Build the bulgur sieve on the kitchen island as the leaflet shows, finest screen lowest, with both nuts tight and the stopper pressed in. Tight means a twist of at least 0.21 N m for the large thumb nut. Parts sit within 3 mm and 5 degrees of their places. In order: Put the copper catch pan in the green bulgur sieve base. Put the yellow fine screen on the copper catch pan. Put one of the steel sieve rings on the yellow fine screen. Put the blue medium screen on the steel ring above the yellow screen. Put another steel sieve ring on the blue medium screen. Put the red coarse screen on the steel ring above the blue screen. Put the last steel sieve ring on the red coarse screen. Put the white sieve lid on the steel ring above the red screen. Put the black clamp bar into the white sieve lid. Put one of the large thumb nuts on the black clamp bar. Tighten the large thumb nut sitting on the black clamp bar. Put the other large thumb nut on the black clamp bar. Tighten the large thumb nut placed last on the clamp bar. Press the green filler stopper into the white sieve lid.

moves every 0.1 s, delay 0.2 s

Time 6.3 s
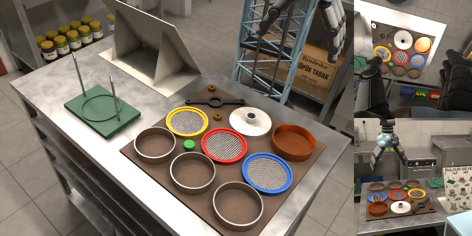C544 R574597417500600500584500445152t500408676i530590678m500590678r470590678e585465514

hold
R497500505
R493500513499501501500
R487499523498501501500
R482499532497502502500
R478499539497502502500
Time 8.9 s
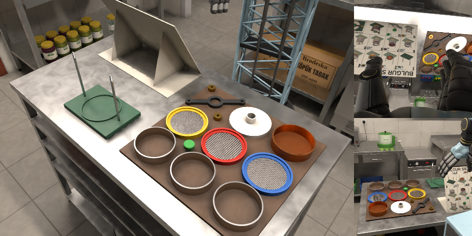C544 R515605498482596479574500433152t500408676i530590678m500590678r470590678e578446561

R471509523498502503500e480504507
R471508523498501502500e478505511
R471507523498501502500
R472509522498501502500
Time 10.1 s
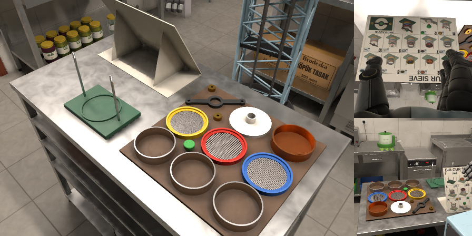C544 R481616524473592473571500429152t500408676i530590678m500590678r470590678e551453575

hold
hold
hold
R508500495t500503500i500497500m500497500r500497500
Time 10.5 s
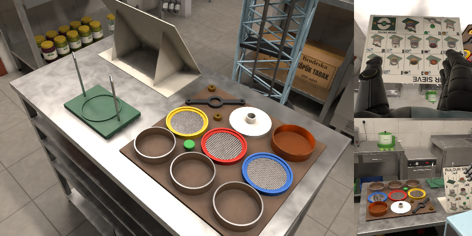C544 R479617526473592473571500429152t500408676i530590678m500590678r470590678e548454579

R515500489501498500500t500505500i500495500m500495500r500495500
R526499480502496499500
R532498474503494498500t500504500i500497500m500497500r500497500
R537498470503493497500t500504502i500498501m500498501r500498501
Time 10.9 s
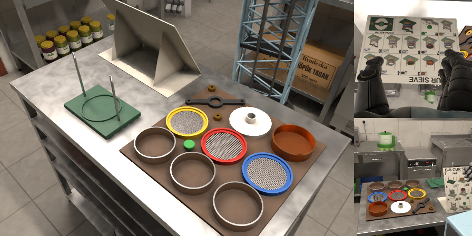C544 R483617523473593473572501430151t500412676i530586679m500586679r470586679e549454577

R539498468504492497500t500500499i500499500m500499500r500499500e519495477
R540497468504492498500t500501500e519496480
R541497468504492498500t500506502i500497501m500497501r500497501e517496483
R541497468503493497500t500500499i500500499m500500499r500500499e516497484
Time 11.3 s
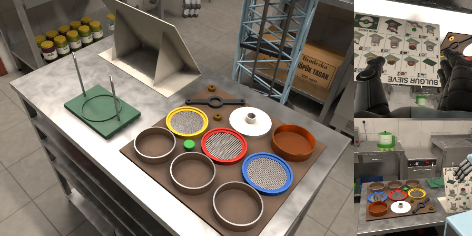C544 R498616511479595475578501438146t500414677i530584679m500584679r470584679e557452567

R540498467503493497500t500502500i500499500m500499500r500499500e516498482
R539499466503493497500t500506501i500497500m500497500r500497500
R538500464504492497500t500498499i500501499m500501499r500501499
R537503464504492497500
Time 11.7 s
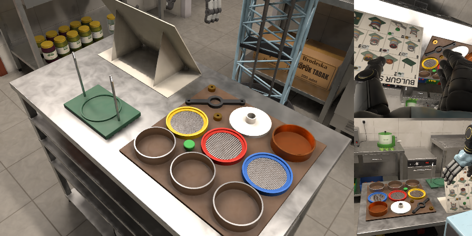C544 R514615498484596478584501446143t500417677i530582679m500582679r470582679e564450560

R536505463503492497500
R535506463503493497500i500501500m500501500r500501500
R535507464503493498500
R533508464503493499500
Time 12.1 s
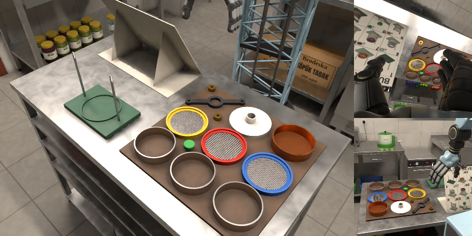C544 R529617483490598481590501456145t500415676i530583678m500583678r470583678e568451551

R532510463503493499500
R530511461503493499500
R530514460503493499500
R528515459503493499500
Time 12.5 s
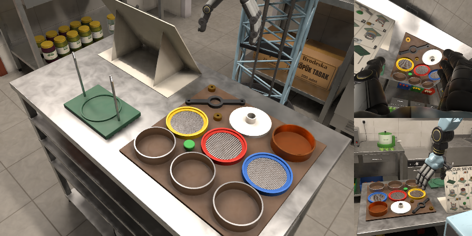C544 R542620469493599485593501464145t500415676i530583678m500583678r470583678e571454539

R527516459503493499500
R526517458503493499500
R526518458503493499500e505522463
R527518458503493499500e506523464
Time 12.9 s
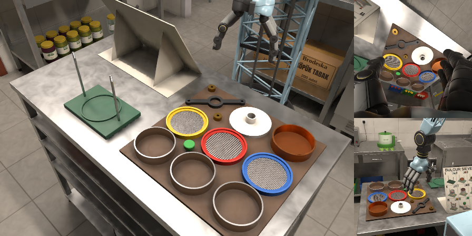C544 R553626452495599490596502473145t500415676i530583678m500583678r470583678e572461525

R526517459503494499500e506524465
R526517458503494499500e506525466
R525517457502493499500e506527466
R526517457502493499500
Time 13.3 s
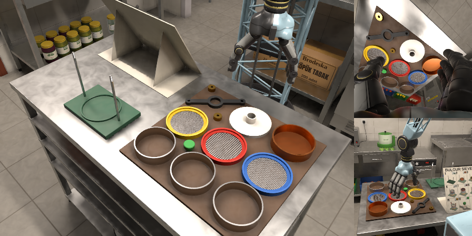C544 R563633435497600495598502482145t500415676i530583678m500583678r470583678e574470510

R527517458503493499500
R526518459503494499500
R525520462502494499500
R521522467501495500500
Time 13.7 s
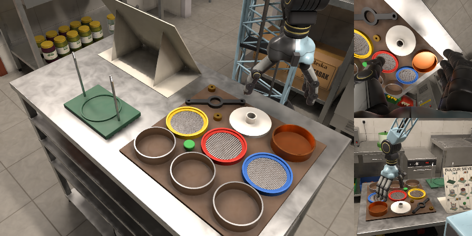C544 R574640418499600499600501492145t500415676i530583678m500583678r470583678e577482496

R518522472500496500500
R514520478
R511517483499499500500
R507511489499499500500
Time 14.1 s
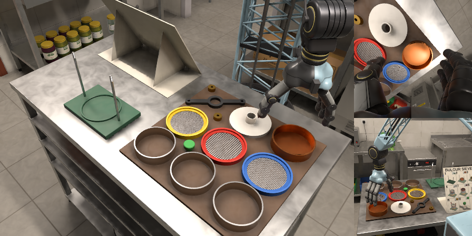C544 R582649405500600502600500498145t500415676i530583678m500583678r470583678e580495485

R504506493
R502503497
hold
hold
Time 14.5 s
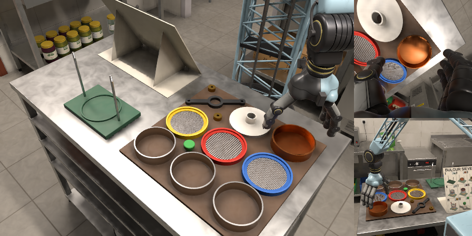C544 R584653401500600501600500499145t500415676i530583678m500583678r470583678e581500481

hold
R499506501
R500513501
R500520501
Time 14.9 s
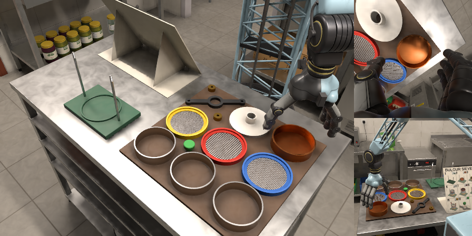C544 R585654401500600501600500499145t500415676i530583678m500583678r470583678e581501481

R501522499
R501523500
R502523500
R501521501
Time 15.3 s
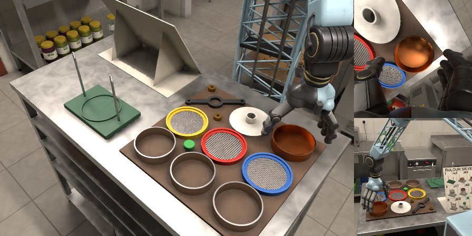C544 R585661401500600501600500499145t500415676i530583678m500583678r470583678e581505478

R501518501
R500512500
R500508500
hold
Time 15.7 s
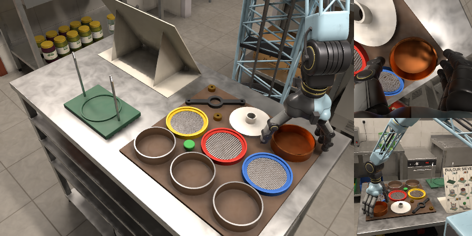C544 R586669401500600501600500499145t500415676i530583678m500583678r470583678e581511475

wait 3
Rt500502500i500498500m500498500r500498500
Rt500506500i500495500m500495500r500495500
Rt500505500i500495500m500495500r500495500
Ri500495500m500495500r500495500
Rt500502500i500495500m500495500r500495500
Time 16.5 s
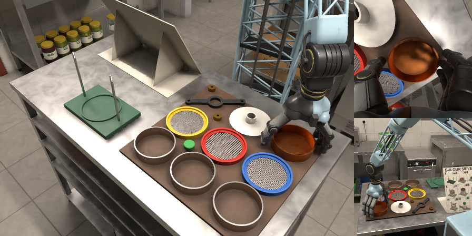C544 R585671401500600501600500499136t500419676i530579678m500579678r470579678e581512474

Rt500502500i500495500m500495500r500495500
Rt500502500i500495500m500495500r500495500
Rt500503500i500495500m500495500r500495500
Rt500503500i500495500m500495500r500495500
Rt500504500i500495500m500495500r500495500
Rt500504500i500495500m500501500r500495500
Rt500504499i500495500m500502500r500495500
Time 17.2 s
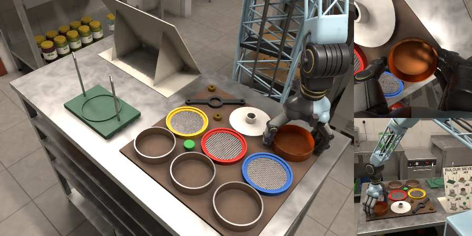C544 R585671401500600501600500499123t500424676i530569678m500570678r470569678e581512474

Rt500499499i500495500r500495500
Rt500498500i500495500r500495500
Ri500495500r500499500
Ri500495500
Rt500507500i500499500m500498500r500498500
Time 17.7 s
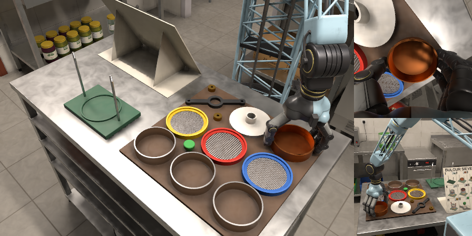C544 R585671401500600501600500499123t500425676i530563678m500571678r470564678e581512474

Rt500513501i500496501m500495501r500495501
Rt500519501i500493500m500492501r500492500
Rt500518501i500490500m500492501r500490500
Rt500518501i500488500m500491501r500489500
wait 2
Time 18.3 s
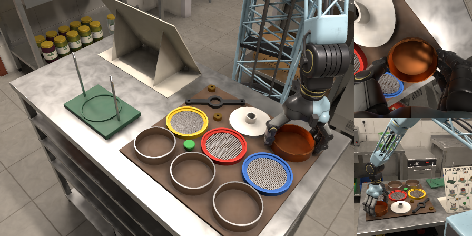C544 R585671401500600501600500499118t500428676i530562678m500569678r470562678e581512474

R499491500
R499481500
R499467500e503477512
R499459501e503473515
R500453501e502469518
R499451501e500469519
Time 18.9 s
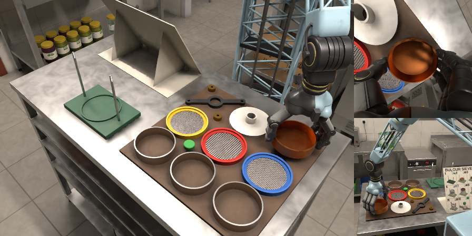C544 R585664401500600500600500499118t500428676i530562678m500569678r470562678e581508477

R494454502e497472519
R487460502500499500500e493477518
R476469503e487483516
R466475504501498500500e482488514
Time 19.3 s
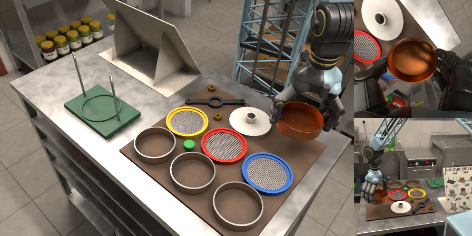C544 R584646401500600500600500499118t500428676i530562678m500569678r470562678e582495484

R458481505501497500500e477492512
R454484505500497500500e475494512
R452487506500497500500e475496512
R452488507500497500500e475498511
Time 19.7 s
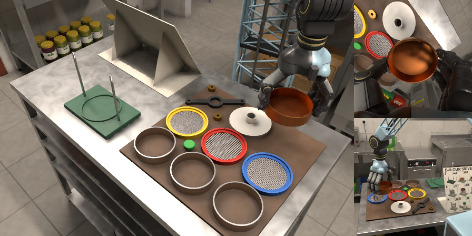C544 R572635403499600500600501502118t500428676i530562678m500569678r470562678e575490490

R452488507500497500500e475498512
R451487507500498500500e476498512
R450487508500498500500e476499512
R450487508500497500500e477500511
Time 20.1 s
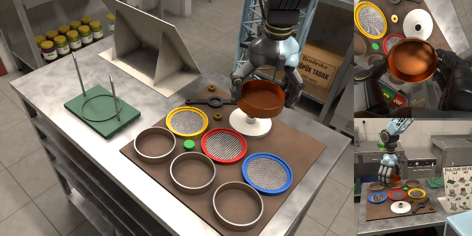C544 R553630405500600500600500507118t500428676i530562678m500569678r470562678e565488495

R450488506500497500500
R450488506500497500500
R451489506
R452488507500498500500
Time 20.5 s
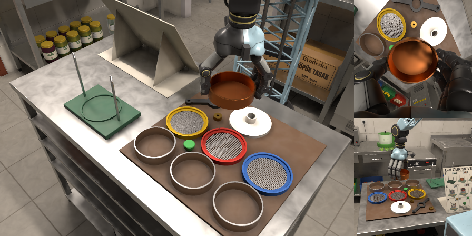C544 R533625408500600500599500511118t500428676i530562678m500569678r470562678e556488500

R453487507500497500500
R452487507500497501500
R450486507500497501500
R449485508500497500500
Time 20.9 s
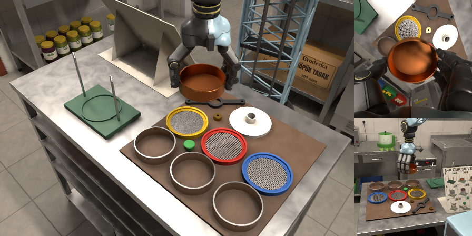C544 R514621411500600500599500514118t500428676i530562678m500569678r470562678e546490504

R450486508500497500500
R451488509
R453492512500498501500
R454494515500498501500
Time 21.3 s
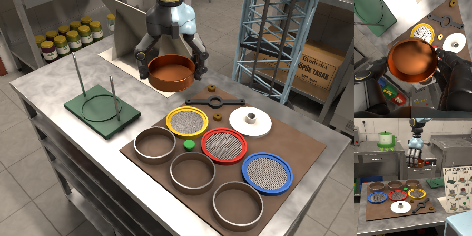C544 R494615414500600500598500519118t500428676i530562678m500569678r470562678e538494508

R454497520500498500500
R454500523500499500500
R454501524500499500500
R455500524500499501500
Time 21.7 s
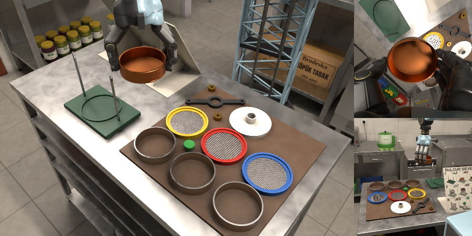C544 R475613420500600501598500521118t500428676i530562678m500569678r470562678e529498511

R456500526500499501500
R456500526499499501500
R456500524499498500500
R457502522
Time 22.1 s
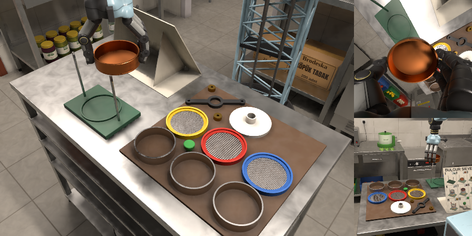C544 R457613430500600501597500523118t500428676i530562678m500569678r470562678e521502517

R464509519
R472517515500499501500
R482528511
R489538506
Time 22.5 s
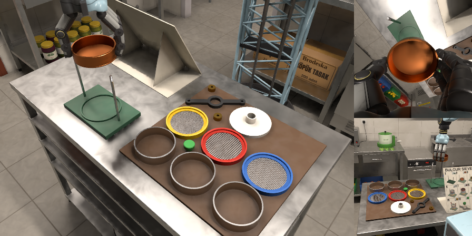C544 R441615439500600500597500525118t500428676i530562678m500569678r470562678e513508521

R495547503
R498550501
R500550501
R501549501
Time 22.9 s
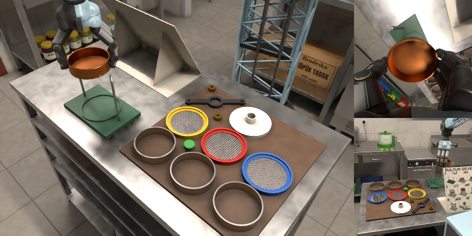C544 R435629442500600500597500526118t500428676i530562678m500569678r470562678e509517521

R501544502e495522492
R501539501
R501531500
R501525501
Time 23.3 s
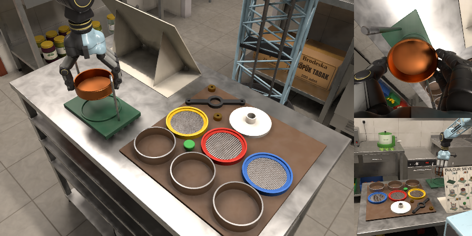C544 R435649443500600500597500526118t500428676i530562678m500569678r470562678e506527518

R500515501
R501509501
hold
R500500500
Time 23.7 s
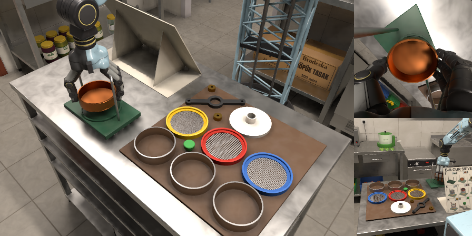C544 R435660443500600500597500526118t500428676i530562678m500569678r470562678e504533516

hold
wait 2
R501500499
R501502499
R502504499
